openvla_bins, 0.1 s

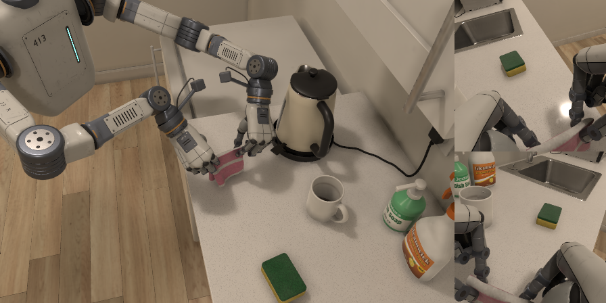R -27 29 992, 40 41 82, 45 69 -57, 1, tips 15 28 124, 18 44 123, 7 44 68, -10 41 60, -22 40 55. L 33 7 1012, -38 69 61, -34 -72 60, 2, tips 17 -27 124, 18 -44 123, 6 -45 63, -10 -43 56, -22 -41 51. Camera 1782, 0 -64 -77

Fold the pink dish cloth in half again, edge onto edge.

128 128 128 128 128 128 0 128 128 128 128 128 128 128 128 128 128 128 128 128 128 128 128 128 128 128 128 128 0 128 128 128 128 128 128 128 128 128 128 128 128 128 128 128
